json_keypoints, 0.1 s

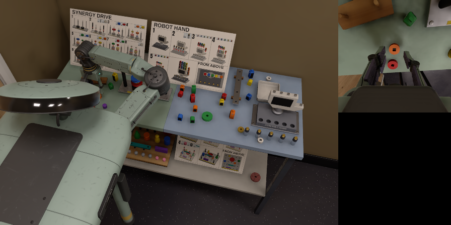R 623 184 61, 0 0 -100, -8 -100 0, 46. Base. Camera -271 -419 1175, 60 15 -79, 25 -97 0
{"arm": {"points": [622.9, 183.6, 181.4, 625.7, 216.6, 61.4, 620.3, 150.5, 61.4]}, "base": [0.0, 0.0, 0.000]}

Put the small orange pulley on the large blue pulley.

{"arm": {"points": [622.8, 183.5, 148.4, 625.7, 216.6, 28.4, 620.4, 150.5, 28.4]}, "base": [-0.2, 0.1, 0.000]}
